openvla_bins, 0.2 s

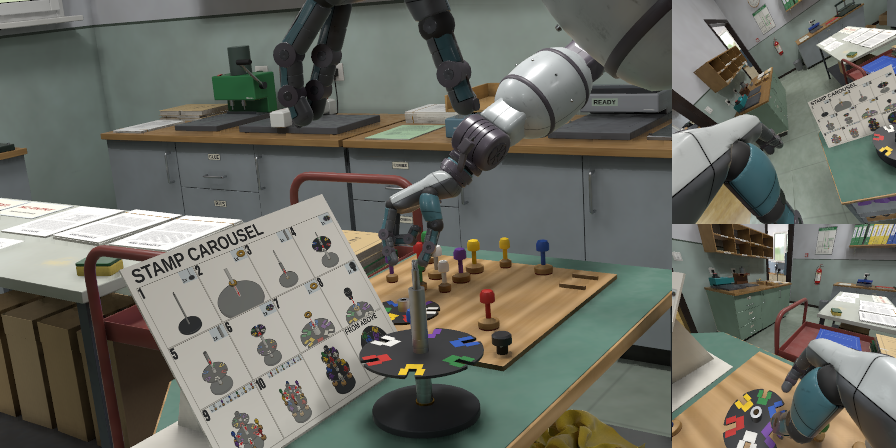R 133 59 1705, -9 98 -20, -93 -1 38, 20, tips 21 31 153, 23 86 154, 8 54 93. L 42 -109 815, 10 96 25, 93 0 -38, 119, tips 21 14 152, 30 -130 154, 6 -130 154. Base. Camera 590, -10 -96 -25

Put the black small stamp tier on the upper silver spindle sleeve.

126 139 123 128 128 128 41 128 128 128 128 128 128 128 128 128 128 128 128 128 128 128 255 128 128 128 128 128 128 128 128 128 128 128 128
